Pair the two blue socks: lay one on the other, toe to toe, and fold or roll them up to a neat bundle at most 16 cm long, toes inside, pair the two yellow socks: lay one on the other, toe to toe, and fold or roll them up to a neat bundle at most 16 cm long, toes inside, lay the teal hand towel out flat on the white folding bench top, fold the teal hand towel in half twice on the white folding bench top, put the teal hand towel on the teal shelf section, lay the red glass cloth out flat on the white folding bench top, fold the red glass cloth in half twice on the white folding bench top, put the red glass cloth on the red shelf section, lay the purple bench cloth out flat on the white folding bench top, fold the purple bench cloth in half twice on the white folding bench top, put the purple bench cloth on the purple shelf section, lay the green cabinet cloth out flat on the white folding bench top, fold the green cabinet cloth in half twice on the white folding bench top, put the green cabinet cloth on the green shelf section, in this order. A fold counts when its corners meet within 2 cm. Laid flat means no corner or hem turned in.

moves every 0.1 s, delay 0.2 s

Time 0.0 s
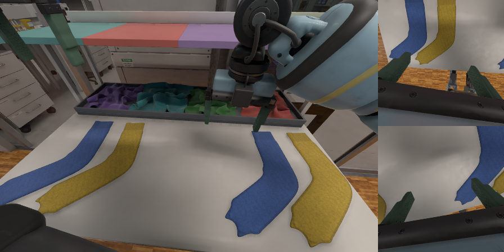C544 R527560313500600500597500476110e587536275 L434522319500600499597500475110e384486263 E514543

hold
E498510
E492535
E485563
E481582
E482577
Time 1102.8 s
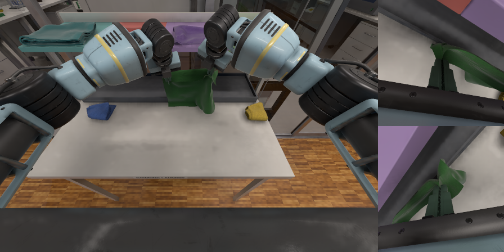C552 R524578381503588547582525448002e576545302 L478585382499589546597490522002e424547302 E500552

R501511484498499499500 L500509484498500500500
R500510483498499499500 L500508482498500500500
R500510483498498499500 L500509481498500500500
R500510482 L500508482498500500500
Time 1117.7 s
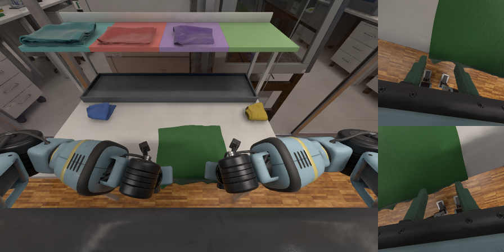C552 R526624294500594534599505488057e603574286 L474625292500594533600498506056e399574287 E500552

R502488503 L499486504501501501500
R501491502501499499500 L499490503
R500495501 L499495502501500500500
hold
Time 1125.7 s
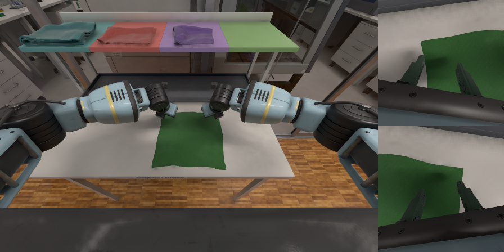C552 R529623365499588547593484533060e591561296 L474622365502588547593516466060e410561297 E500552

R504497486499484493500 L496497486499516507500
R503499487500485493500 L496499487499515507500
R502500488500485494500 L497500488500514506500
R502501489500486494496 L496502488500514506496
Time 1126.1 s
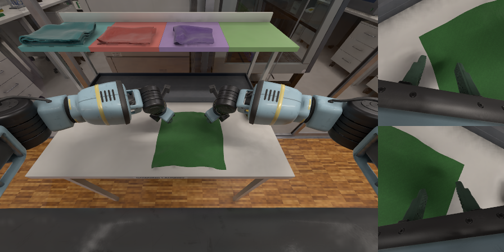C552 R530621358497589545579474555055e596557295 L472621359504589545579525444056e405557296 E500552

R503502488500485494500 L496502488500516506500
R502503487500484494500 L496502489500517506500
R502503488500483494500e508493497 L496503489501517506500e491493496
R503504488500482494497 L496504488501517506496
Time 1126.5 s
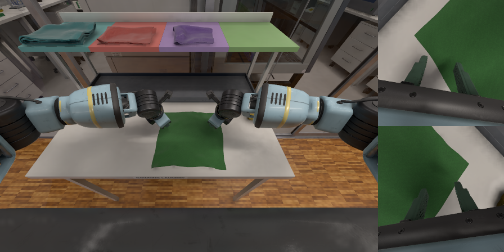C552 R531622353495589545562468571051e600555293 L471621354506589544561532428052e401555294 E500552

R502504487501482494507 L496504489501517506500
R502505487501483494500 L496505489501518506500
R502504488501483494500 L496504490501517506500
R502505489501484495496 L497505490501516506496
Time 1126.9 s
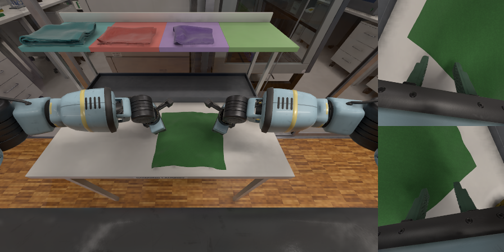C552 R532624348492589544538462584048e604553292 L469623349509589544537538415048e397553293 E500552

R502505490501485495500 L497505491501515505500
R501504491500487496495 L497504491500513504500
R501503492500489496500 L497503493500511504500
R501503494501491497500 L498504495501509503497
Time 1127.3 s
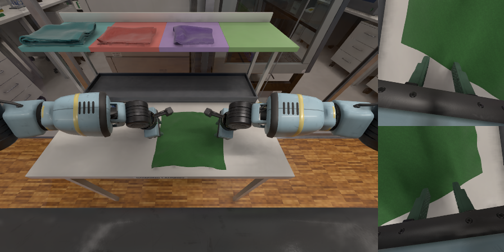C552 R533625343488590543514459590042e606553290 L468625344512589543513541410044e394552291 E500552

R501503496501493498500 L499503496501506502500
R501502497500496499500e501496500 L499502497500504501500
hold
R499500500500499500503
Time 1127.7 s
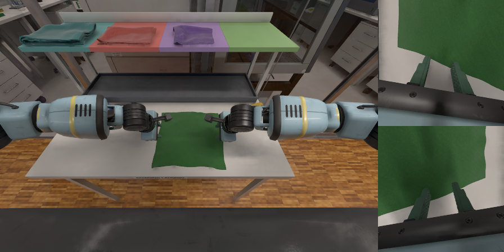C552 R533627341487590542501458591042e608552289 L467626342514590542501543410041e392552290 E500552

hold
R500500500500500500496
hold
hold
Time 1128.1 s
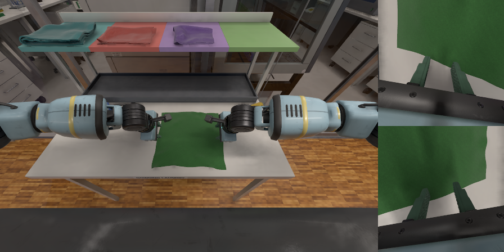C552 R533627340486590542500458591045e608551290 L467626342514590542500542409041e392552290 E500552

hold
B496500500
B484500500
B468499500
B455499500
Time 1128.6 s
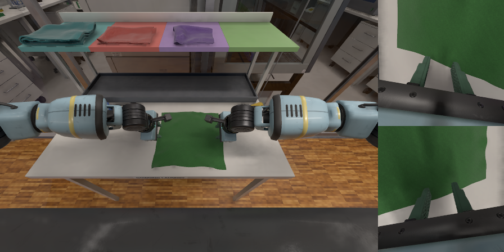C552 R533627340486590542501458591040e608551289 L467626342514590542500542409041e392552289 E500552

B449499500
B454500500
B465500500
B483500500
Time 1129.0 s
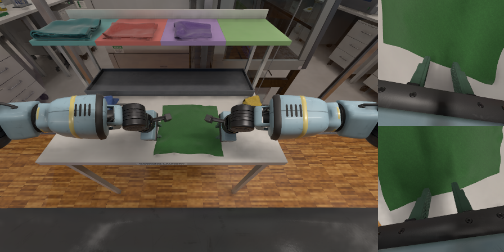C552 R533626341486590542501458591040e608551290 L467626342514590542500542409041e392552290 E500552

hold
hold
hold
hold
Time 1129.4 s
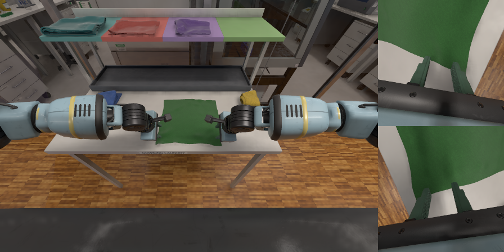C552 R533626341486590542501457590040e608551290 L467626342514590542500543410041e392552290 E500551

hold
hold
hold
hold
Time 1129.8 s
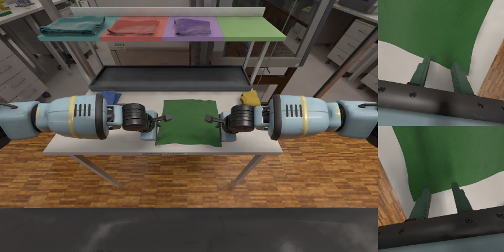C552 R533626341486590542501458591040e608551290 L467626342514590542500542409041e392552290 E500552

hold
hold
hold
hold
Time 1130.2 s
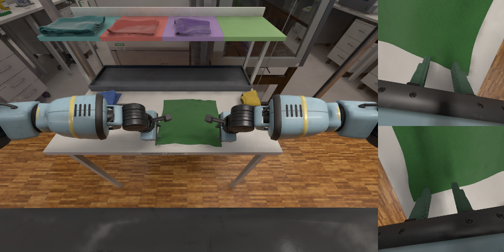C552 R533626340486590542501458591040e608551290 L467626342514590542500542409041e392552290 E500552

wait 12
R500502500 L500502500
R500505501 L500505500
R499508501 L500509501
R499510501 L500511501
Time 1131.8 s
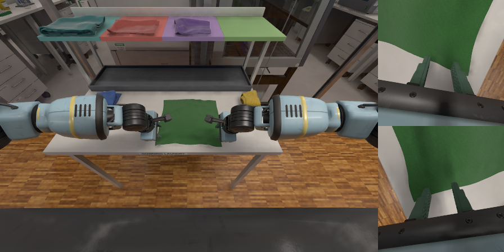C552 R533627340486590542501458591040e608551290 L467627342514590542500542409041e392552290 E500552

R500511501 L499512501500500501500
R500511501 L499511501
R499508501 L500509501
R499505501 L500506501
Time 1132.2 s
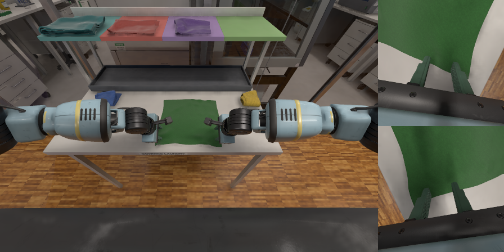C552 R533631341486590542501458591040e607554290 L467631342513590542499542409041e393554290 E500552

R500503500 L500505500
hold
hold
R500503499 L499504499
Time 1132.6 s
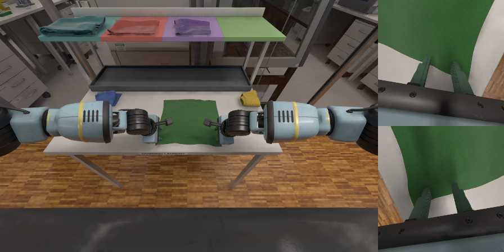C552 R533633341486590542501458591040e606555290 L467633343513590542500542409040e393556290 E500552

R500503497 L499505497
R501503494 L499505494
R501504491 L499505490
R501504489 L498505487499500500500
R502504487 L498505485
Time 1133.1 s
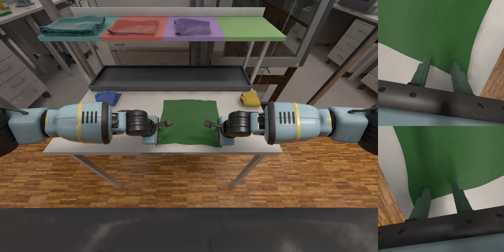C552 R533633340486590542500457590039e607555290 L467633341513590542499543410039e393556290 E500552

R503504486 L498506484
R502505486 L499506484
R502505486 L498506484499501500500
R502505487 L498506485e496500497
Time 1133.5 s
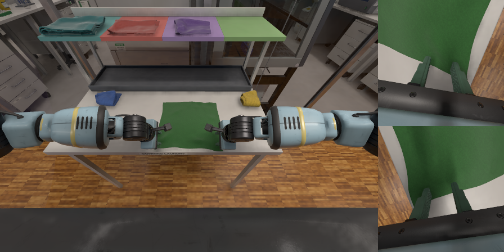C552 R533633335486590542501457590039e609556288 L466633336514590542499543410039e391556288 E500552

R502505488 L498506486
R501506489 L499506488
R501506492 L499506490
R501506494 L499506493
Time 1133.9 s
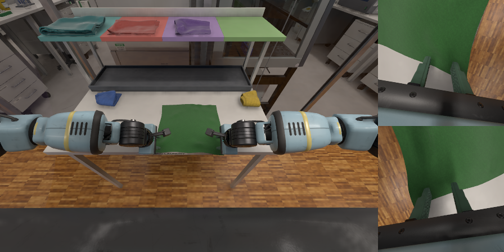C552 R534633330486589543500457590039e611556287 L466633330514590542498543409039e389556287 E500552

hold
Re499499501
hold
hold
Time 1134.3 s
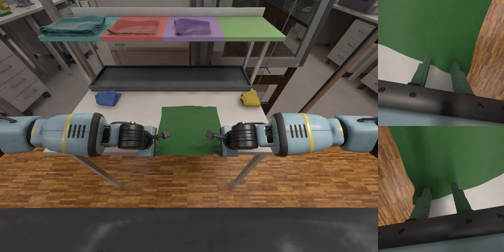C552 R534633329486589543501457590039e611557287 L466633329514590542498542409039e388556287 E500552

hold
hold
R501500498501499501500 L498500498502500499500
R501494496504498503500 L498494497504501497500
R501488496507498504500 L499488497507501496500
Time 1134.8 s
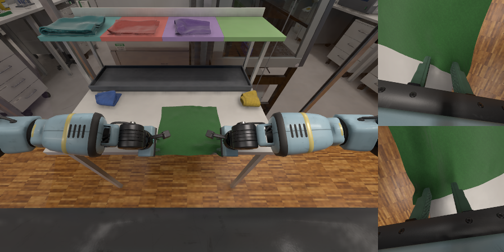C552 R534633328486589543500457590039e611556287 L466633328514590542498543410040e388556287 E500552

R500485495509498504500 L500485496510501496500
R501491492511499502500 L500491492511501498500
R501497488512500501500 L500497488512501500500
R500501484513500500500 L500501483513501500500
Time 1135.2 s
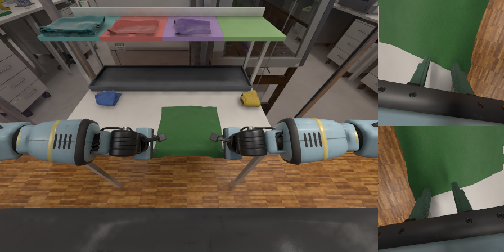C552 R534628326480583551500448585040e616556283 L466628326519583552499553415041e383557283 E500552

R499501480514500500500 L499501481514500500500
R500502478515500500500 L500501479515500500500
R500502480515500500500e500520492 L501502479515500500500e500520492
R500502484514500500500 L501503483514500500500
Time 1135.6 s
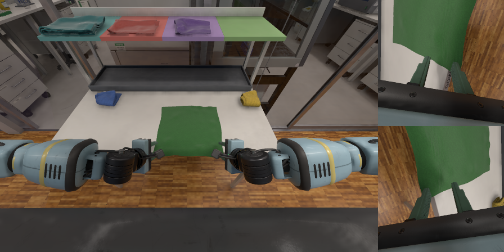C552 R534628319480572567500432573040e618563279 L465628319520572567499568427041e381563278 E500552

R499503488513500500500 L500503488513500500500
R500506492512500500500 L500506492512500500500
R500509496512500500505 L501508496512500500505
R500512498511500500500 L500512498511500500500
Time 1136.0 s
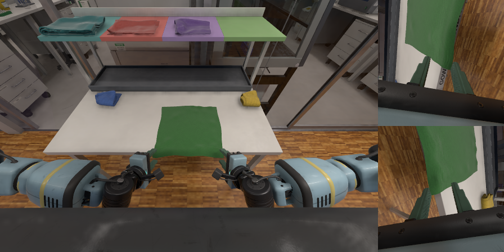C552 R534629312480557580500418558040e618571276 L465629312520557580499582442041e381572275 E500552

R500515498511500500500 L500514498511500500497
R500514498511500500500 L500514498510500500500
R500514498509500500500e493514498 L500514498509500500500e507514498
R500511499506500500500 L499511499507500500500
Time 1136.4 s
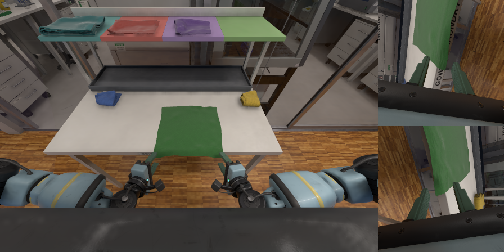C552 R534634311480542588500410543045e616579273 L466634311520543588499590457043e383580272 E500552

R500507500504500500500 L500508500504500500500
R500504500502500500503 L500504500502500500500
L500502500501500500504
R500500500500500500496
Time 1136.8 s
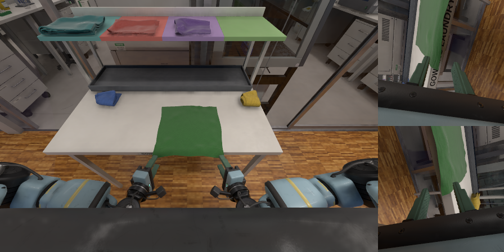C552 R534638310480535592500406535046e613584272 L466638311520535592499594465043e385584271 E500552

hold
L500500500500500500497
hold
hold
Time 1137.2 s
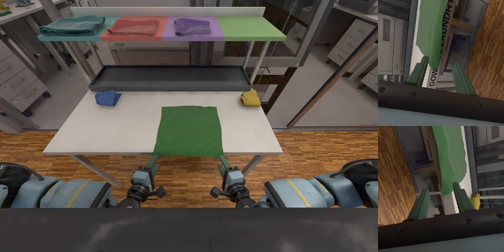C552 R534638311480534592500406535044e613584272 L466638311520534592499594465046e386585271 E500552

R500500503 L500500503
R500500507 L500500507
R501500511 L500500511
R501500514501500500504 L501500514500500499505
R500499516 L501500516
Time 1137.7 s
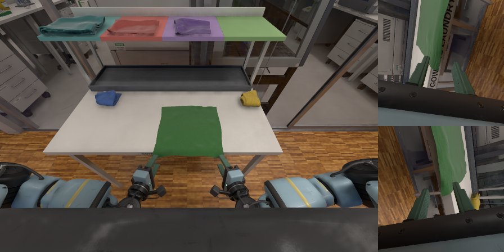C552 R534638312480534592500406535044e613584272 L466638312520534592499594466044e386584271 E500552

R499499516500500500497 L501500515500501500497
R500499512500500500500e498494506 L500499512e501494506
R500499508500500500494 L500499508500500500494
R501498504 L501498504
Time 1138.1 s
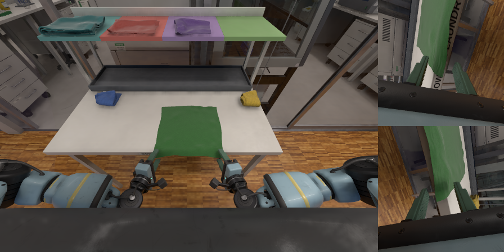C552 R534638318480534592500406534046e613583273 L466638318521534592500594466046e386583272 E500552

R501497501500500500493 L501497500500500500493
R501496499 L500495499
R500495498500500500493 L499495499500500500493
R500495498 L500496499
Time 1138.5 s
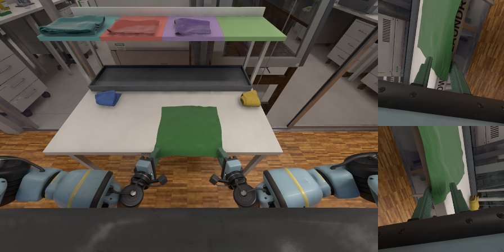C552 R534637320480534592500406534033e613581275 L466637321521534592500594466033e386582274 E500552

R500497499500500500493 L500497499500500500493
R500499499 L500498499
R500500499500500500492 L499500499500500500492
R500501498 L500501498
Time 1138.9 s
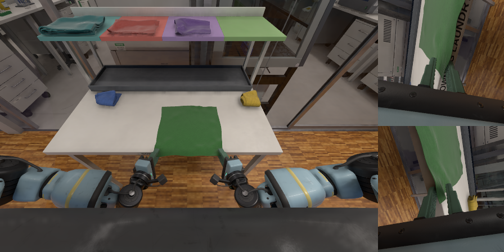C552 R534635320480534592500406534019e613580274 L466635320521534592499594466019e386581274 E500552

R500502498500500500496 L500502498500500500496
L500502499
R500502499500500500495 L500502499500500500495
L500502499
